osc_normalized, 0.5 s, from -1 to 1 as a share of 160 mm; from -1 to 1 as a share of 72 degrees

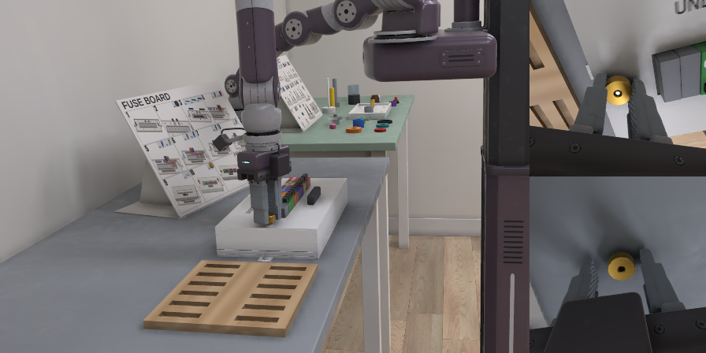R 566 -375 18, 0 0 -100, -5 -100 0, 48. L 298 374 76, 0 0 -100, -43 -90 0, 26. Base. Camera -21 1541 427, 26 -94 -22, -97 -25 -6

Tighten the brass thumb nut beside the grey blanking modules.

[0.000, 0.000, 0.000, 0.000, 0.000, 0.000, -0.01, 0.001, 0.002, 0.000, -0.001, 0.001, -0.559, 0.58, 0.000, 0.000, 0.000]
